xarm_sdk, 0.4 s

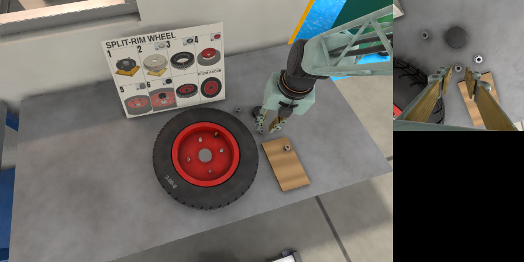R 610 -456 867, 0 0 -100, -69 -72 0, 36. Base. Camera 450 -39 1575, 35 -23 -91, -52 -85 1
arm.set_servo_cartesian([610.4, -455.8, 866.9, 179.9, 0.1, -43.7])
arm.set_gripper_position(173)
base.move(0.0, 0.0, 0.0)

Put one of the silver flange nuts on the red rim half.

arm.set_servo_cartesian([609.7, -455.0, 834.8, 179.9, 0.2, -46.6])
base.move(-0.1, -0.1, 0.0)
